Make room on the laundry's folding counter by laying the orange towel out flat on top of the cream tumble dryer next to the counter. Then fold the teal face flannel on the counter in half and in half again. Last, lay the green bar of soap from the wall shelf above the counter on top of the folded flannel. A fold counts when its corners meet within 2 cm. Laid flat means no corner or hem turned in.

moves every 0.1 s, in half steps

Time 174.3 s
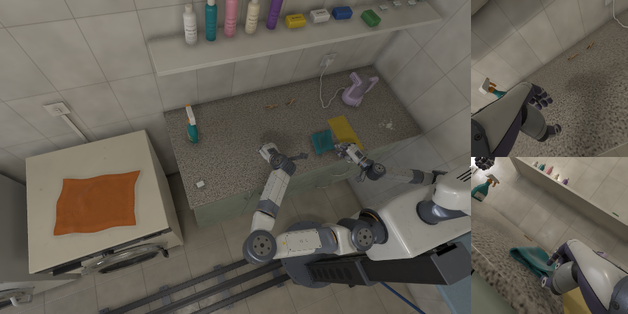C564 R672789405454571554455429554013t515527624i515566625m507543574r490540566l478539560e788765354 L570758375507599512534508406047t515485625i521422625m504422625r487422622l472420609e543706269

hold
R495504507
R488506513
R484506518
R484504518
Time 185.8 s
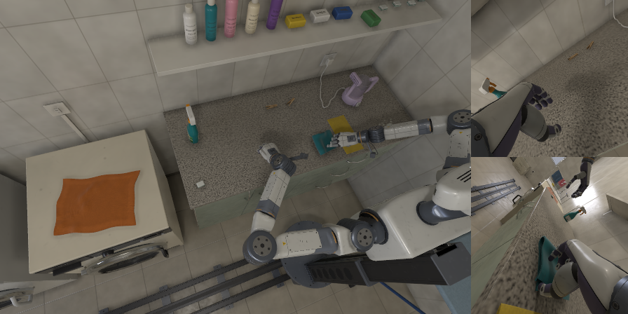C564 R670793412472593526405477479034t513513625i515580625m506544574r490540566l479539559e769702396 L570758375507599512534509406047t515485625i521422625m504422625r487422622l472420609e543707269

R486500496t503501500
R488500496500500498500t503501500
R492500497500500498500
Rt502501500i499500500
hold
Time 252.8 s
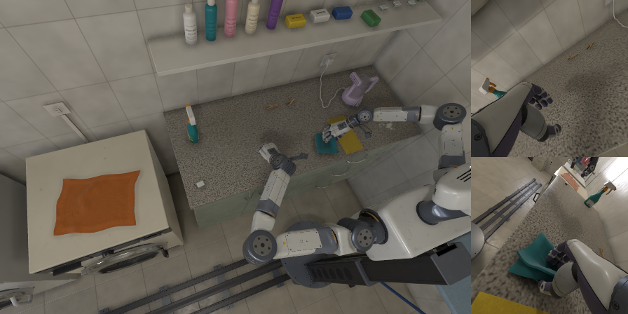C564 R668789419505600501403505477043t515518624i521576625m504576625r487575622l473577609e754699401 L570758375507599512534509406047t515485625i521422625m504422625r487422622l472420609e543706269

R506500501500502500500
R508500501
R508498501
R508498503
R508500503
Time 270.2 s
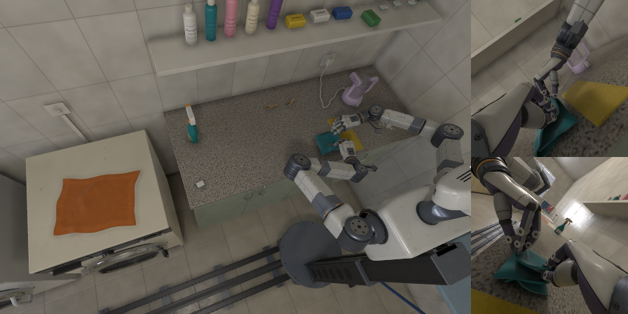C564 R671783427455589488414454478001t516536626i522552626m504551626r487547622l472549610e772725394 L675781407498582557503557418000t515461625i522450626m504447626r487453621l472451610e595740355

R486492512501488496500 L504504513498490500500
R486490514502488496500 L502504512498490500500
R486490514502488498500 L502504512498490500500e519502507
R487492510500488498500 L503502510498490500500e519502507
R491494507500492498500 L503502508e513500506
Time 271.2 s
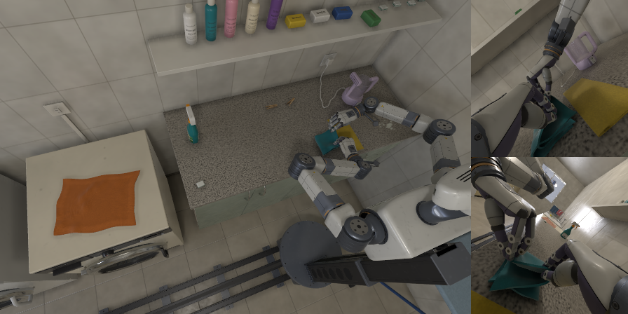C564 R667780430460590484416457467001t516537626i522553627m504551626r487547622l472548610e763724398 L676782410493583555511556418000t515461625i522450626m504447626r487453621l472451610e600741356

R485504488
R485504488500506500500
hold
hold
R500500500
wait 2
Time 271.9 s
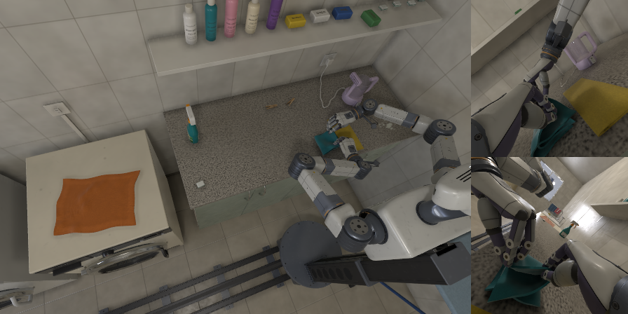C564 R664780429459590485415457469001t516537626i522553627m504551626r487547622l472548610e763724398 L676782410493583555511556418000t515461625i522450626m504447626r487453621l472451610e600741356

R506504501500504502500
R512508502500506502500 L502502500
R518512502500508502500 L504502501
R518512502500508502500 L504504499
R516514502500510502500 L504504499
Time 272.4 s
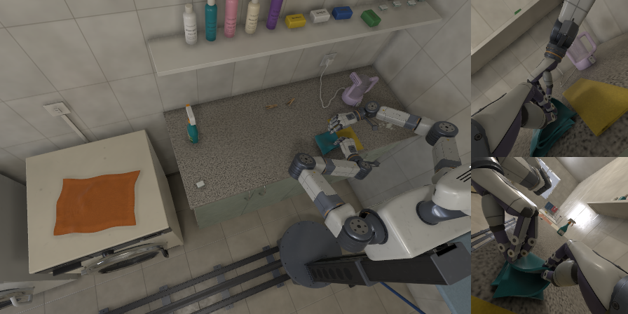C564 R667783429457589487414455474001t516537626i522553627m504551626r487547622l472548610e767725396 L677783410493583555511556418000t515461625i522450626m504447626r487453621l472451610e601742356

R516514502500510502500
R516516502498510502500 L504504501500498500500
R514518504498508504500 L504504501
R511520505499508504500 L506506501500498500500
R511520507499506506500 L506506501500498500500
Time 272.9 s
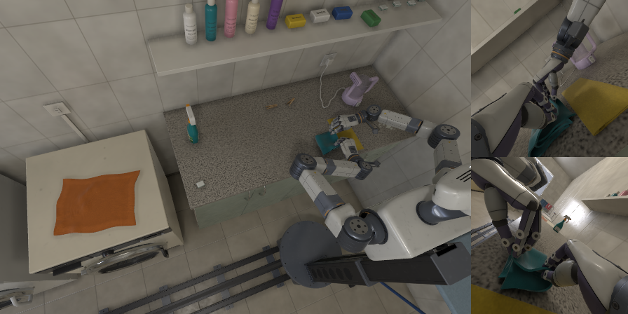C564 R670787430454588490414453481001t516537626i522553627m504552626r487547622l472548610e770728394 L678784410492583555512556418000t515461625i522450626m504447626r487453621l472451610e602743356

R508514503499504504500
hold
hold
R496494499500496498500 L501502504500498500500
R492486501501494496500 L505506509500496500500
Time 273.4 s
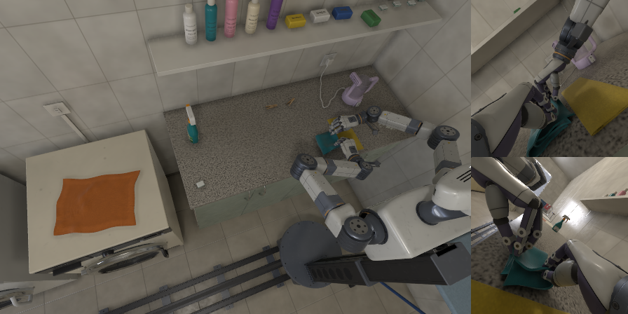C564 R671787430453588490414452481001t516537626i522553627m504552626r487547622l472548610e771729393 L678785411491583555513556418000t515461625i522450626m504447626r487453621l472451610e603743356

R490478503501490496500 L509508511500494500500
R492478503501490496500 L511508511
R492480503501490496500 L511506511500496500500
R490480503501492496500 L511508511500496500500e517516496
R488480502501492496500 L509510511e515524492
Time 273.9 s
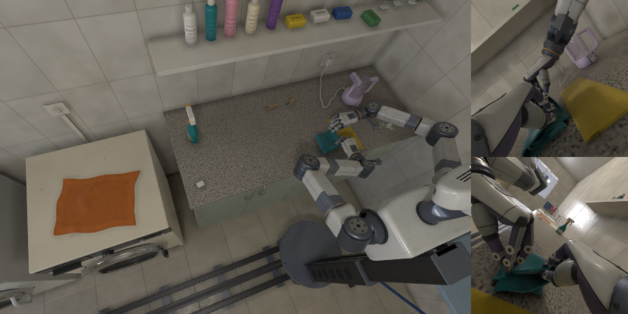C564 R668782431457589487414455474001t516537626i522553627m504552626r487547622l472548610e767726396 L680787413489583555516556419000t515461625i522450626m504447626r487453621l472451610e607745357

R488482502501492496500 L509512511500496500500e513526490
R492488501502494498500 Le509518493
R496494501
hold
R500496502500500500500
hold
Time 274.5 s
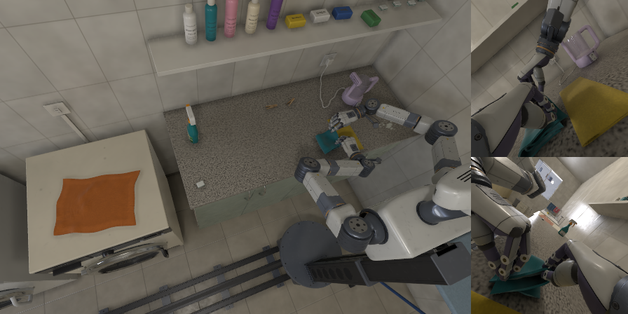C564 R668781431459590486415457471001t516537626i522553626m504551626r487547622l472548610e765724397 L681787415488583555518556419000t515460625i522450626m504447626r487453621l472451610e609749355

Lt504468484i497517492m501509495r500498500l500498500
L502502498t502485493i499502499m500500497r500492501l499492501e499510496
R498498502 L502500500t501505498i499490500m500490499r499481502l499486501e497516492
Lt500513499i499486500m499489499r500486500l500485500e497518490
L500498502t500514500i499485500m500487501r501492499
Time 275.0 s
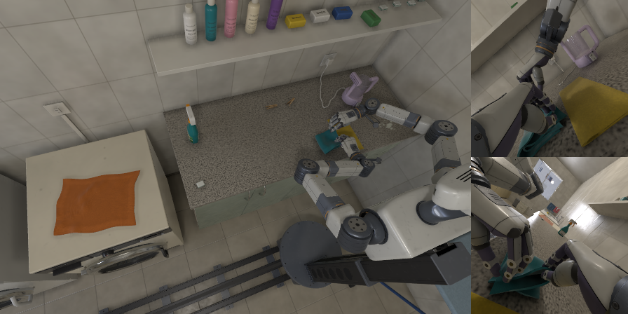C564 R667780431459590486415457471001t516537626i522553627m504551626r487547622l472548610e765724397 L681788415488583554517556419008t515463624i521442626m504440625r487438623l471439610e609751354

Li499490499m500493501r501495499l501495499
L499496504t500504500i500497499m500497500l501495499
L499496506
L499496506t500499500m500501500
L497496506i500501500
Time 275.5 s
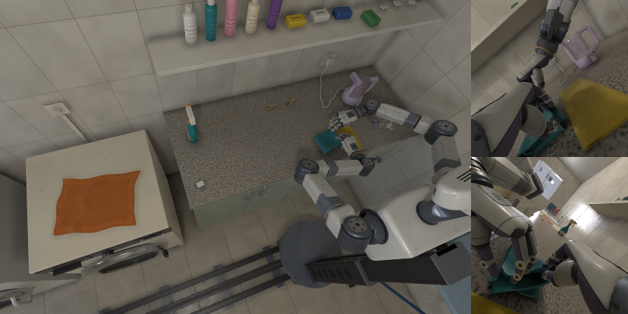C564 R667780431459590486415457471001t516537626i522553627m504551626r487547622l472548610e765724397 L681787416488583554517556419025t515473624i521433625m504433625r488433622l473431609e609751354

L497496506t500496500r500504500l500504500
Lt500492498i500503499m500501499l500505500
R498500498 L504500499t501489498i500505499m500502499r500504500e504510497
R493502493 L510502487500496500500t500493498i500503499l500503500e515522492
R487502488 L516510484500492500500t500506502i500498501m500499501r500496500l500496500e526532487
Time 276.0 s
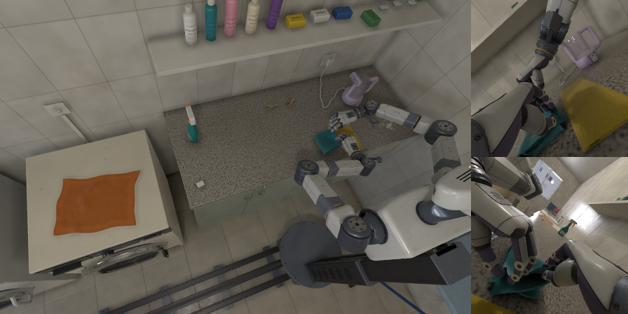C564 R666781430459590486415457471001t516537626i522553627m504551626r487547622l472548610e765724397 L682787415488583554519556419012t516463622i521437624m504435624r488438622l472436609e610753353

R486502486 L519518490500490500500t499509502e534532486
R489502489 L516526500500490500500e536532484
L515526508500492500500e532530486
L511520507502494500500e524524489
L507512505
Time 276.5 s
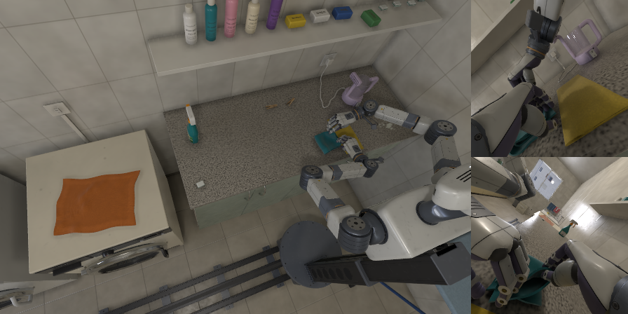C564 R665781428459590486415457471001t516537626i522553627m504551626r487547622l472548610e765725397 L685792416484583554524556421023t515472624i521434625m504434626r488433622l472431609e617760350

hold
hold
hold
L498502504
L495504507e499510490
L494504513e500516488
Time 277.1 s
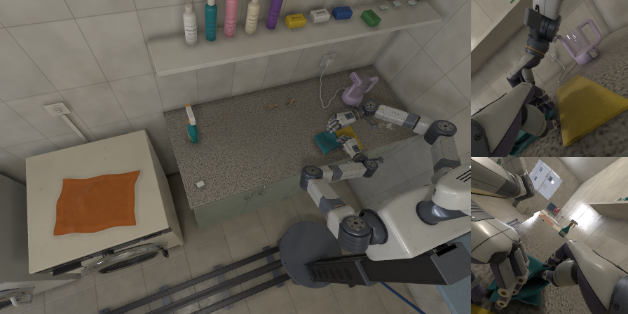C564 R665781428459590486415457471001t516537626i522553627m504551626r487547622l472548610e765724397 L685792416484583554524556421023t515472624i521434625m504434626r488433622l472431609e618761350

L492504515e500516486
L492502517e499514490
L492500515e499512490
L495498511e501512490
L495496509e501510492
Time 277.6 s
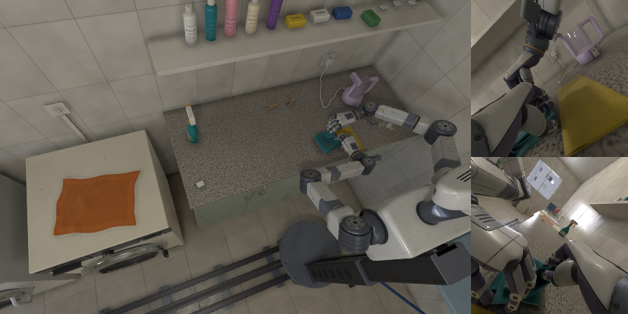C564 R665781428459590486415457471001t516537626i522553627m504551626r487547622l472548610e765724397 L683793420484583554524556421023t515472624i521434625m504434626r488433622l472431609e618764347

L493492505
L494488503
L494484501
L494484501
hold
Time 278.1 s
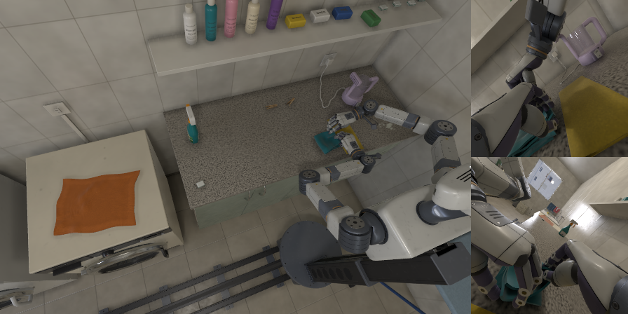C564 R665781428459590486415457471001t516537626i522553627m504551626r487547622l472548610e765724397 L682790421484583554524556421023t515472624i521434625m504434626r488433622l472431609e616764347

L498496500
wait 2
L500500500t500495500i500505500m500505500r500506500l500505500
hold
Lt500495500i500505500m500506500r500506500l500505500
L502502498t500496500i500505500m500506500r500506500l500505500
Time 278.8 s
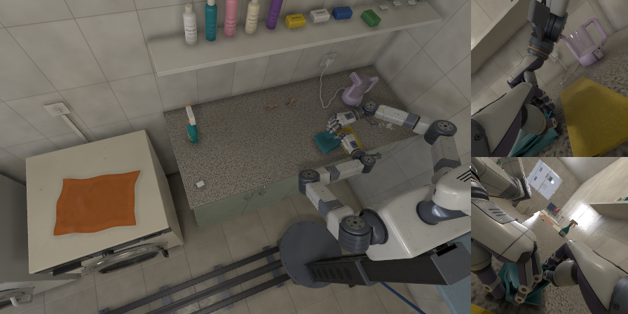C564 R665781428459590486415457471001t516537626i522553627m504551626r487547622l472548610e765724397 L682789421484583554524556421014t515468624i521439625m504438626r488439622l472436609e616764347

L503504494t500496500i500505500m500506500r500506500l500505500
L503504492t500496500i500505500m500506500r500506500l500505500
L501504494t500496500i500506500m500506500r500506500l500505500
L501504496t500495500i500506500m500506500r500506500l500505500
L501504496t500495500i500506500m500506500r500506499l500505500
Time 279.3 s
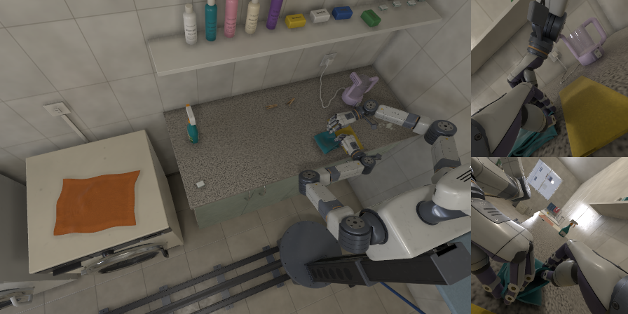C564 R665781428459590486415457471001t516537626i522553627m504551626r487547622l472548610e765724397 L682790419484583554524556421002t515464625i521446626m504447626r488448622l472444609e616765346

L502502496t500494500i500507499m500507499r500505499l501505500
Lt500492499i500507498l501505500
Lt501488496i499508497m500505497r500502500l500504500
Lt502475490i498513495m501509495l500503500
Lt504464483i497518491m502512493
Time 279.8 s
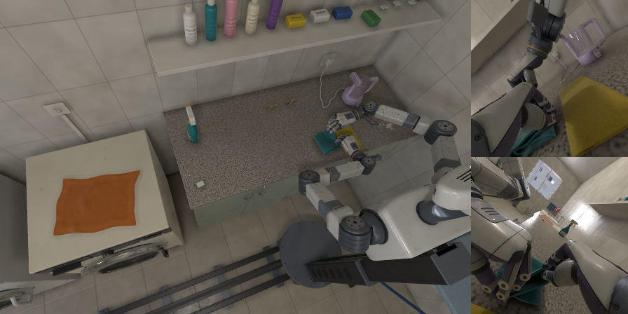C564 R665781428459590486415457471001t516537626i522553627m504551626r487547622l472548610e765724397 L682790419484583554524556421000t515464626i521450625m503449627r487452622l472450609e617765346

Lt505461482i497519491m502513494
hold
Lt504464482
hold
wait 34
R498496500 L492490497501502494500
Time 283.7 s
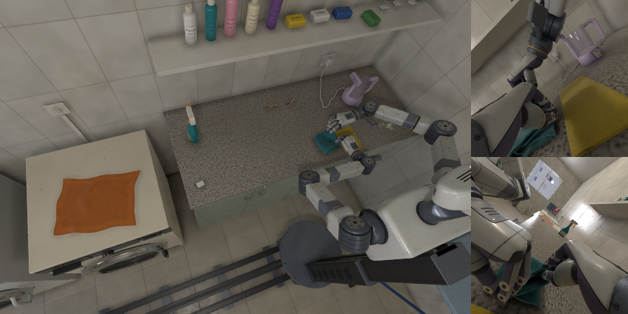C564 R665781428459590486415457471001t516537626i522553627m504551626r487547622l472548610e765724397 L682790419484583554524556421000t516461625i523449626m509450627r487453622l472451609e617765346

R496494499 L487480492501506490500
R494490499 L481474490504508486500
R492490499 L481472490504510486500
R492488501 L481472490506510487500
R492488501 L481472490504510488500
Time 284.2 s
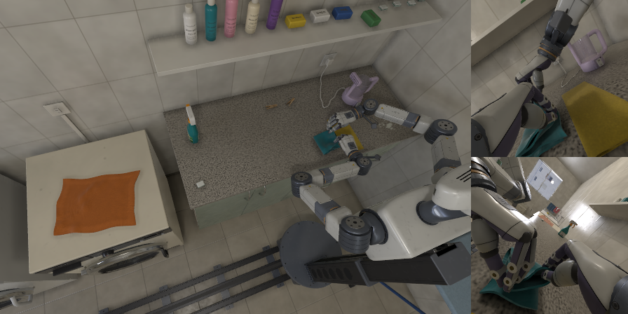C564 R663779428459590486415457471001t516537626i522553627m504551626r487547622l472548610e764723398 L679784417497582557524556421000t516460625i523449626m509450627r487453622l472451609e608765344

R492488499 L479474487504510488500e453492490
R490488497 L477474487504510486500e451490488
R488486496 L475474487504510486500
R486486498 L473476487504508486500
R484484498 L472476486504508486500
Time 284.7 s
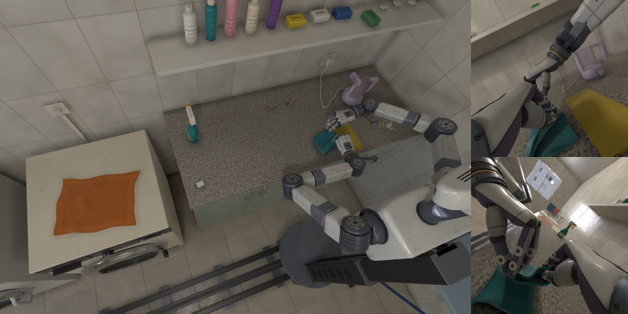C564 R661775428459590486415457471001t516537626i522553627m504551626r487547622l472548610e763722398 L673778414510580559524556421000t516460625i523450626m509449627r487453622l472451609e596763340

R484484496 L472478484504510486500
R482484496 L468476482506510487500
R480486495 L466478482506510487500e445490471
R476484495 L464480481504508486500e445488471
R478486495 L466484484504508488500e449486471
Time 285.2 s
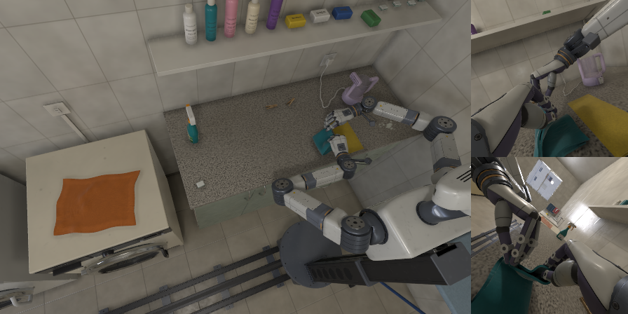C564 R656772427459590486415457471001t516537626i522553627m504551626r487547622l472548610e761720400 L666772409523576561524556421000t516460625i523450626m509449627r487453622l472451609e584762334

R484490496 L477490489e467492478
hold
hold
hold
hold
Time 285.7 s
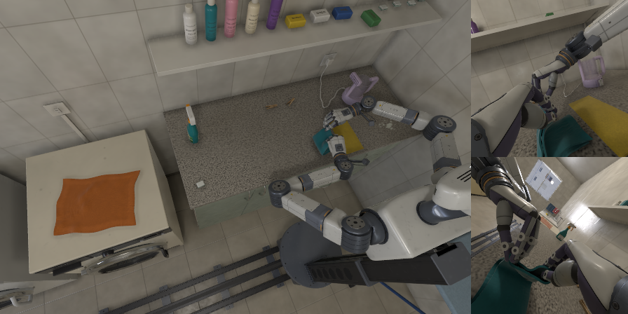C564 R655771426459590486415457471001t516537626i522553627m504551626r487547622l472548610e760719400 L664771408526575561524556421000t516460625i523450626m509449627r487453622l472451609e580761331

hold
hold
R511508505 L514508504497496506500
R523518511 L527518510497492510500
R532526514 L536526515496490514500
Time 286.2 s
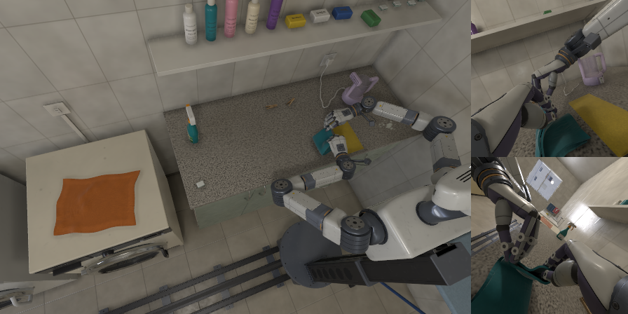C564 R657773427459590486415457471001t516537626i522553627m504551626r487547622l472548610e760720400 L667773409521577561525556421000t516460625i523450626m509449627r487453622l472451609e583762333

R532526516 L536526515496490516500
R527526513 L533524512496490516500
R521524511 L527524510496490514500e549504528
R519524510 L523524511494490513500
R517524510 L523524511494490513500
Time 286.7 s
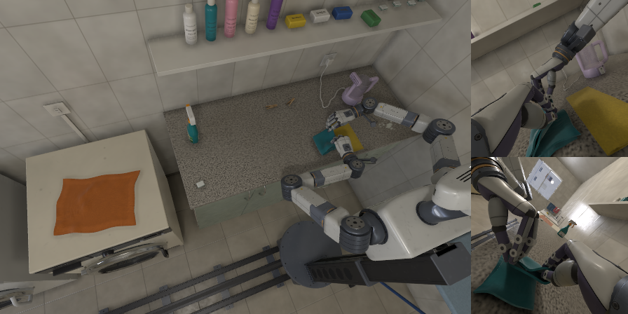C564 R663779430459590486415457471001t516537626i522553627m504551626r487547622l472548610e762724398 L673779412506581559525556421000t516460625i523450626m509449627r487453622l472451609e595764339

R517524510 L523524511496490514500
R515522510 L521522511496492514500
R513522506 L517520508496492514500
R509520505 L513520508496492512500
R507520505 L513520506497492510500
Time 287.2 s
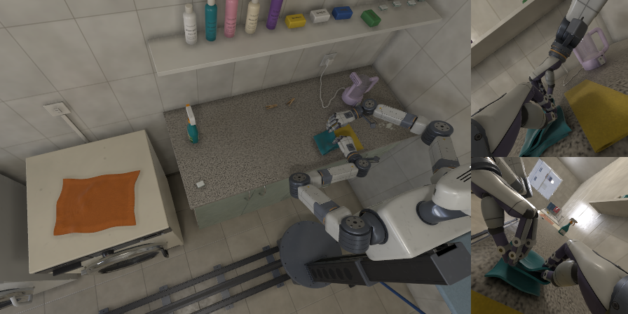C564 R666784432459590486415456471001t516537626i522553627m504551626r487547622l472548610e762726398 L677785415494582556524556421000t516460625i523450626m509449627r487453622l472451609e605765343

R507518505 L513518506497494510500
R507520505 L511518505497494510500
R507520505 L511520505497494508500
R508520503 L510520503499494506500
R506518503 L510518501499496506500
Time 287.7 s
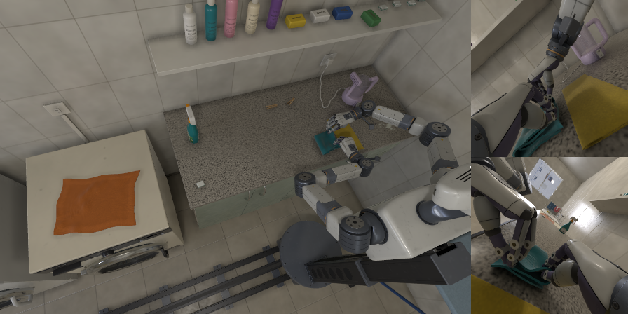C564 R668789433459590486415457471001t516537626i522553627m504551626r487547622l472548610e762729398 L679789416486583554525556421000t516460625i523450626m509449627r487453622l472451609e612766344

R504512502 L504514501
hold
hold
hold
hold
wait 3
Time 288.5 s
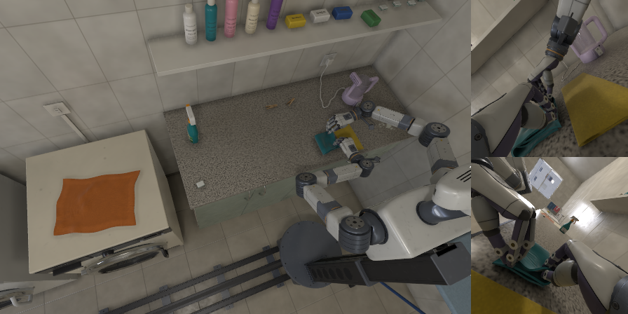C564 R668790433459590486415457471001t516537626i522553627m504551626r487547622l472548610e761730397 L679791416484583554524556421000t516460625i523450626m509449627r487453622l472451609e613767344

Lt503468484i497518492m496512493r500499500l500499500
Lt501482492i498505498m496503496r499493501l499494501
Lt500503498i499491500m497490498r500487501l499486501
Lt501514500i500485501m501487500r500484500l500482500
Lt500515500i500483499m500485499r501487499
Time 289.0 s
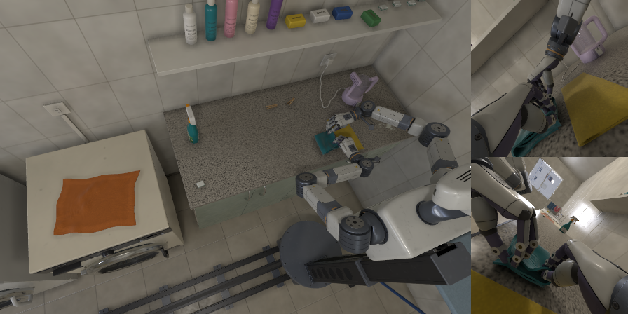C564 R668790433459590486415457471001t516537626i522553627m504551626r487547622l472548610e761730397 L679791416484583554524556421012t515466624i521440626m504439626r487439622l472436610e613767344

Lt500513500r501491499l501493499
Lt500505500i500495499m500495499r500495500l501496500
Lt500501500m500499500
Lt500499500i500501500m500501500l500498500
Lt500499500
hold
L500500502
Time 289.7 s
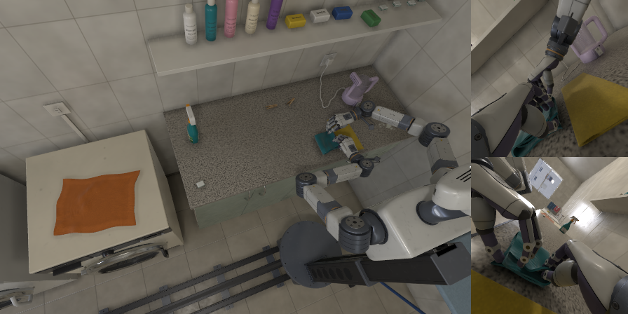C564 R668790433459590486415457471001t516537626i522553627m504551626r487547622l472548610e761730397 L679791416484583554524556421026t515474624i521433625m504433625r487432622l472430609e613767344

L499498504
hold
L499496506
L499496506e499492508
Re500496500 L497496506
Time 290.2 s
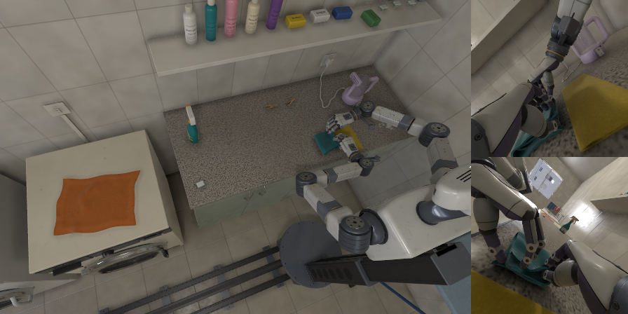C564 R668790433459590486415457471001t516537626i522553627m504551626r487547622l472548610e761730397 L679790417484583554524556421026t515474624i521433625m504433625r487432622l472430609e613766344

L497496506
L497496506
L499496506
L499498504
L499498504
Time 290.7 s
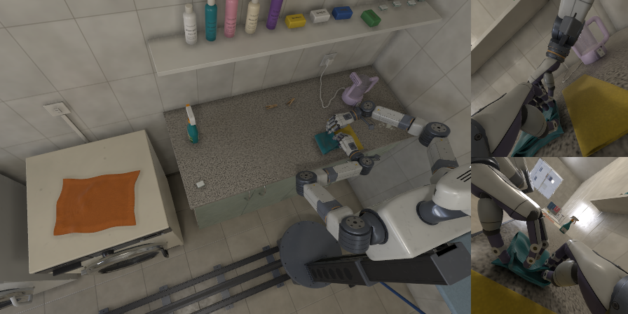C564 R668790433459590486415457471001t516537626i522553627m504551626r487547622l472548610e761729398 L679789418484583554524556421026t515474624i521433625m504433625r487432622l472430609e613765345

hold
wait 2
R499498504
R499496508
R498494512
R496496514
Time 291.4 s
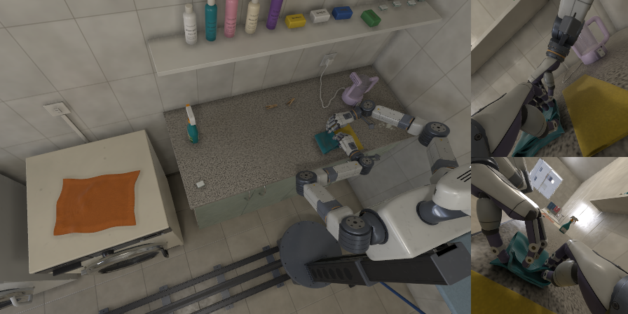C564 R668789435459590486415457471001t516537626i522553627m504551626r487547622l472548610e761729398 L679789418484583554524556421026t515474624i521433625m504433625r487432622l472430609e613765345

R496496516
R496496514
R499498510
hold
R500500502
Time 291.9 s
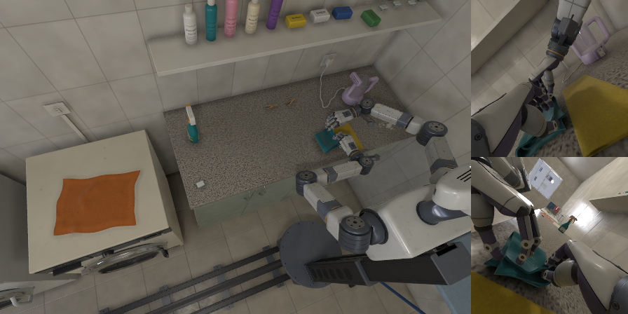C564 R667788437459590486415457471001t516537626i522553627m504551626r487547622l472548610e758729399 L679789418484583554524556421026t515474624i521433625m504433625r487432622l472430609e613765345

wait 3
L498498502
L496494501
L493494505
L495494505
L495494509
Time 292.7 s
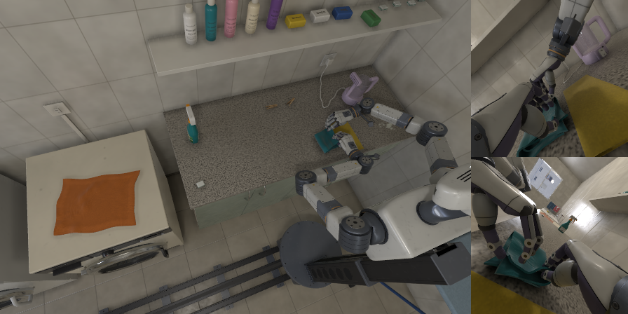C564 R667788437459590486415457471001t516537626i522553627m504551626r487547622l472548610e758729399 L678788419484583554524556421026t515474624i521433625m504433625r487432622l472430609e612764346

L495494509
L495492511
L495492509
L497492508
L497494506
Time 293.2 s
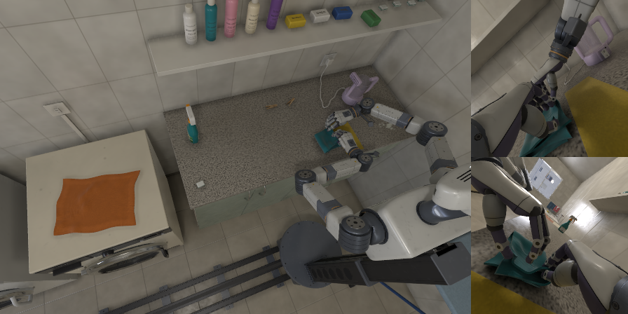C564 R667788437459590486415457471001t516537626i522553627m504551626r487547622l472548610e758729399 L677786421484583554524556421026t515474624i521433625m504433625r487432622l472430609e612763346

hold
hold
hold
L498502500t500495500i500504500m500505500r500505500l500505500
L498506500
L496508499i500505500m500505500r500505500l500505500
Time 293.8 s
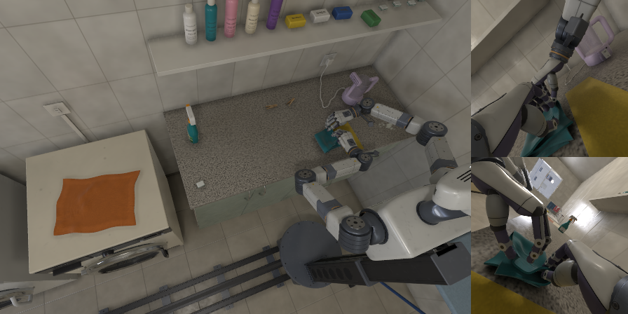C564 R667788437459590486415457471001t516537626i522553627m504551626r487547622l472548610e758729399 L676786422484583554524556421020t515471624i521435625m504436626r487436622l472433609e611763346

L496508498t500496500i500505500m500505500r500505500l500505500
L499506496t500496500i500505500m500505500r500505500l500506500
L501506494i500505500m500505500r500505500l500506500
L503506494t500496500i500505500m500506500r500505500l500506500
L503504494t500496500i500505500m500506500r500505500l500506500
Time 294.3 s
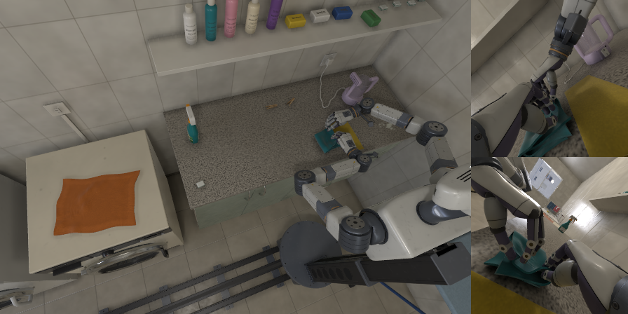C564 R667788437459590486415457471001t516537626i522553627m504551626r487547622l472548610e758729399 L676788421484583554524556421007t515465624i521442625m504443626r487443622l472442609e611764345

L503504494t500496500i500505500m500506500r500505500l500506500
Lt500496500i500505500m500506500r500506500l501506500
L501502496t500495500i500506500m500506500r500506500l501506500
L500502498t500495500i500506499m500505499r500505500
L500502498t500493500i500506499
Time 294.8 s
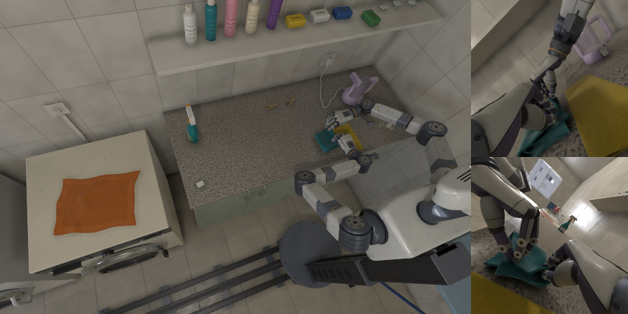C564 R667788437459590486415457471001t516537626i522553627m504551626r487547622l472548610e758729399 L677788420484583554524556421000t515463625i521449626m504450627r487451622l473450610e611765345

Lt500493499i500502499
Lt501483494i499508497m501508496
Lt503471487i498512494m501511494
Lt504463481i498516492m501514493
hold
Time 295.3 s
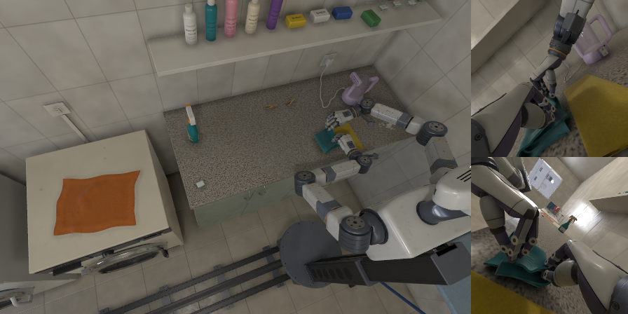C564 R667788437459590486415457471001t516537626i522553627m504551626r487547622l472548610e758729399 L677789420484583554524556421000t515459625i524456623m504449627r487453622l473451610e611765345

Li495511494
Li496515492
hold
hold
L502498502
L506496503
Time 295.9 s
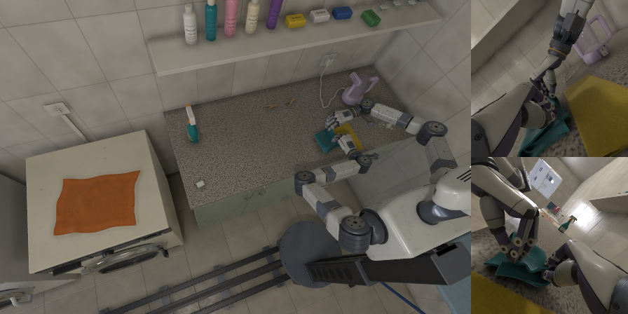C564 R667788437459590486415457471001t516537626i522553627m504551626r487547622l472548610e758729399 L677788420484583554524556421000t516459625i522453625m508449628r487453622l473451610e611765345

L511496505
L513498506
L513500508
L509500505
L506502503
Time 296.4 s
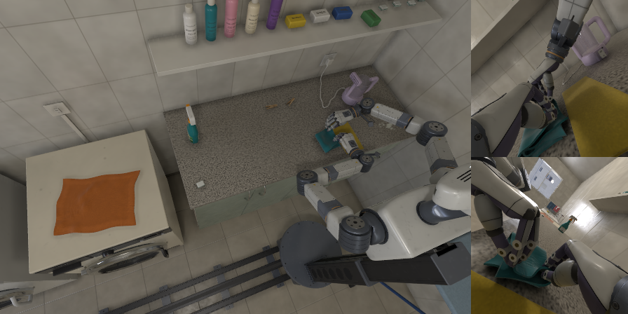C564 R667788437459590486415457471001t516537626i522553627m504551626r487547622l472548610e758729399 L679788421484583554524556421000t516459625i522453625m508449628r487453622l473451610e614764346

hold
L502500500
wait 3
Lt503466483
Lt502477490i498507497m496507495r500494501l499495500
Lt500501498i500492501m497493498r500487501l498483501
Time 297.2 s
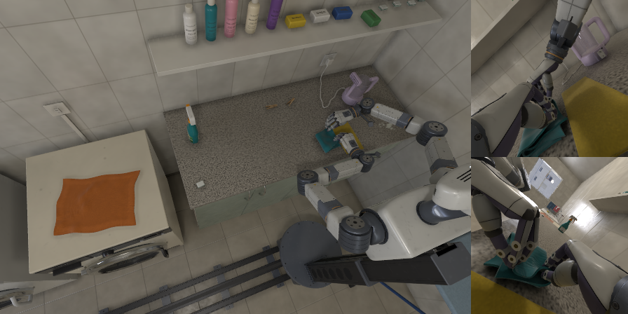C564 R667788437459590486415457471001t516537626i522553627m504551626r487547622l472548610e758729399 L680788421484583554524556421000t516459625i522452625m507448628r487452622l473451609e615764346

Lt500514500i500481502m498481500r499479500l499477500
Lt500519500i500477500m500481498r500484499
Lt500520500i499479499m500483498r501492499l501491499
Lt499510499i498485497m499490497r501494499l501495499
Lt500503500i498490498
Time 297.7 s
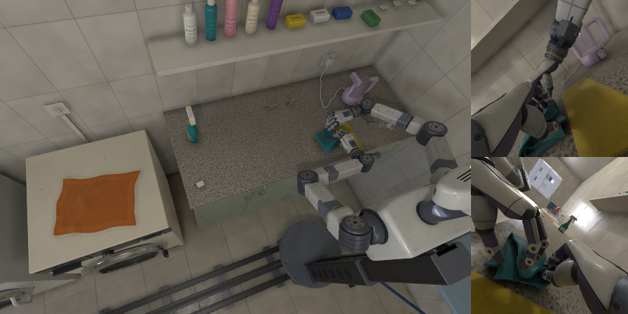C564 R667788437459590486415457471001t516537626i522553627m504551626r487547622l472548610e758729399 L680788421484583554524556421037t515478624i521427624m504425625r488432622l472428609e615764346

Lr500496500
Lm500502500
Li500499501m501504500
Li500500502m501505500
L500500502i501501502m501506500
L499498504i501502502m501506500e501492508
